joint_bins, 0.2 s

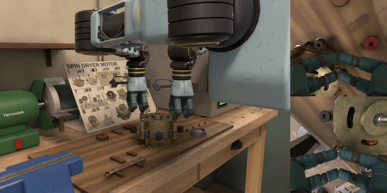R joints 93 38 -105 130 -97 79 -45, 319 -85 95, 0 0 -100, 74 -67 0, 0, tips 19 -9 109, 19 8 109, -19 5 107, -19 -6 107. L joints 86 1 -96 69 -91 83 34, 485 -57 95, 0 0 -100, 83 -56 0, 0, tips 19 7 109, 19 -6 109, -19 -8 109, -19 8 109. Torso joints 766. Base. Camera -134 573 318, 67 -72 -18, -74 -68 0

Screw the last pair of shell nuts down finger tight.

127 122 129 127 127 129 220 0 128 128 128 128 128 128 128 128 128 128 128 128 128 121 128 117 128 127 36 0 128 128 128 128 128 128 128 128 128 128 128 128 128 128 128 128
